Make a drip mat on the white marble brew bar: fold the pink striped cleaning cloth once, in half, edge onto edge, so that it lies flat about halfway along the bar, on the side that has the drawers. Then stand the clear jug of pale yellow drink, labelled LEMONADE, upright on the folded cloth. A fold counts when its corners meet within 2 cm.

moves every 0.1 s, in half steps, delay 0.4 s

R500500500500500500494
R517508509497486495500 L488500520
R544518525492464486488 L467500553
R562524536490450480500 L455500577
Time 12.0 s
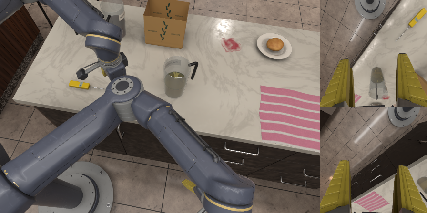C563 R533669264500600500445500584110e478630327 L464665358500600500446500584110e398604413

R566526537488446477484 L452500582
R568528536488446477500 L452500578
R568528540488446477493 L450500580
R568528540488446477500 L462500560
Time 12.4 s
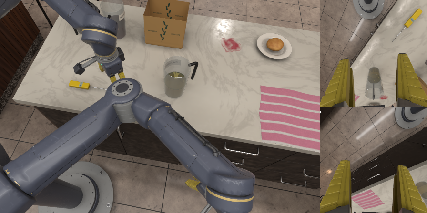C563 R539671267507600497432507573104e477634328 L459665365500600500445500584110e394603417

R568528540488446475492 L483500527
R568528538488444475500 Le500506502
R568528540488444475493
R566526539488446475500
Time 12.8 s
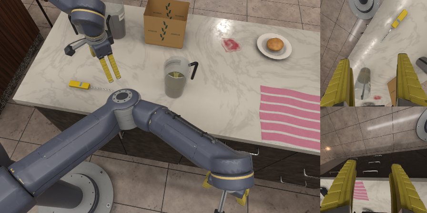C563 R553677275524597494412524541087e475648327 L449665382500600500446500584110e379603428

R566528539490446478494
R565528541486446477500
R563528541482448476500
R561530542476454475500
